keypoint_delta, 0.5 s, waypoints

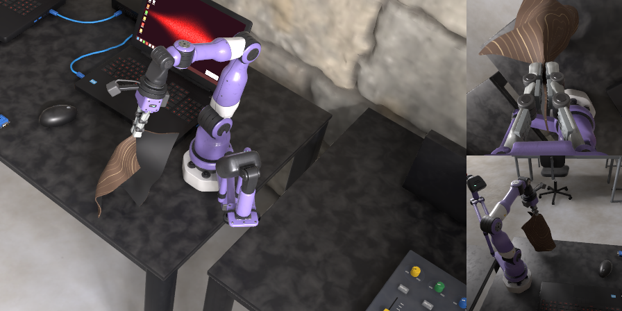R -83 1200 1174, -24 96 -17, -37 7 93, 3. Camera 2234, 9 73 68, 99 -12 0

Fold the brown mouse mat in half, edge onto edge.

R506525529494500510502500503
